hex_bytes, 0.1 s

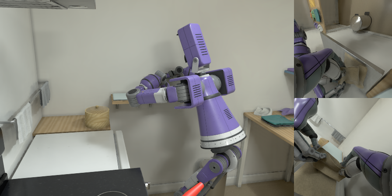R 92 484 1914, -42 91 3, -90 -41 -13, 0, tips 15 39 125, 24 49 125, 4 49 126, -13 47 122. L 111 490 1820, -40 47 78, -89 -41 -21, 0, tips 15 -45 121, 21 -57 125, 4 -55 124, -13 -53 122. Base. Camera 724, 1 29 96, 100 -2 0

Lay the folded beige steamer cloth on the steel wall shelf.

8037BB8287B1806807FF080080080080080080080080080080080080081F7C38107D57FE844FFF800800800800800800800800800800800800800800800
